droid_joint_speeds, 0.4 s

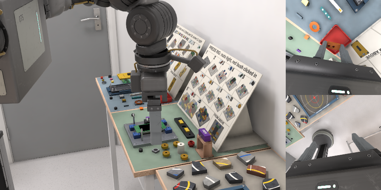R joints -38 141 31 110 -58 29 148, 488 -384 343, 0 0 -100, 0 -100 0, 110. L joints 93 61 -121 87 -62 3 72, 480 524 90, 0 0 -100, 70 71 0, 40. Torso joints 824. Base. Camera 495 -1078 699, -4 92 -39, 100 2 -5

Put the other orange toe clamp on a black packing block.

[-0.01, 0.00, 0.00, 0.00, 0.01, -0.01, 0.00, 0.00, 0.00, -0.10, -0.04, 0.24, 0.04, -0.10, -0.43, 1.00, 0.005, 0.000, 0.000, 0.000]
